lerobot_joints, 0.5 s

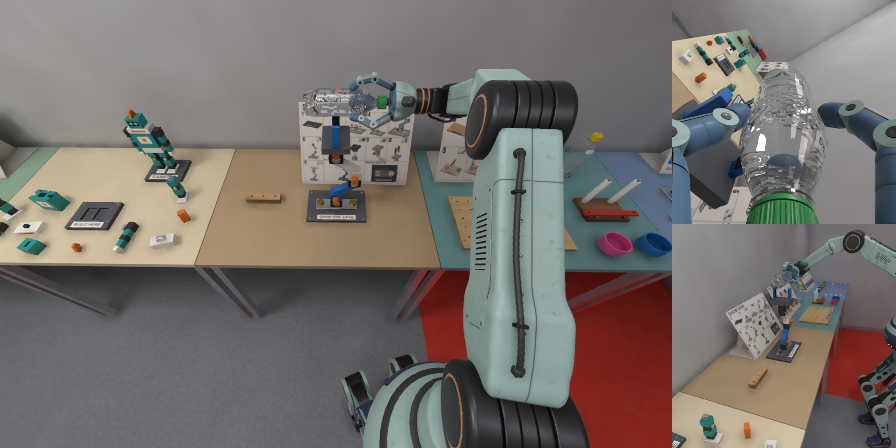R joints 27 47 66 88 98 -62, 628 -49 418, 32 95 -2, 82 -27 51, 58, tips 0 -37 146, 32 19 146, -31 18 146. Torso joints 262. Base. Camera 42 188 780, 55 -18 -82, -30 -95 0
{"j1.pos": 26.9, "j2.pos": 47.2, "j3.pos": 66.3, "j4.pos": 88.0, "j5.pos": 98.0, "j6.pos": -62.0, "grip.pos": 41, "thumb_x.pos": 0.0, "thumb_y.pos": -37.1, "thumb_z.pos": 146.0, "index_x.pos": 32.5, "index_y.pos": 18.8, "index_z.pos": 146.0, "middle_x.pos": -30.9, "middle_y.pos": 17.9, "middle_z.pos": 145.8, "t1.pos": 262.2, "forward.pos": 0.0, "left.pos": 0.0, "turn_left.pos": 0.0}

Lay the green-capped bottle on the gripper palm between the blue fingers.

{"j1.pos": 26.5, "j2.pos": 50.1, "j3.pos": 65.1, "j4.pos": 87.6, "j5.pos": 98.0, "j6.pos": -63.7, "grip.pos": 30, "thumb_x.pos": 0.0, "thumb_y.pos": -7.2, "thumb_z.pos": 134.2, "index_x.pos": -0.5, "index_y.pos": -5.2, "index_z.pos": 128.0, "middle_x.pos": 2.4, "middle_y.pos": -2.4, "middle_z.pos": 127.9, "t1.pos": 262.2, "forward.pos": 0.1, "left.pos": 0.0, "turn_left.pos": 0.0}
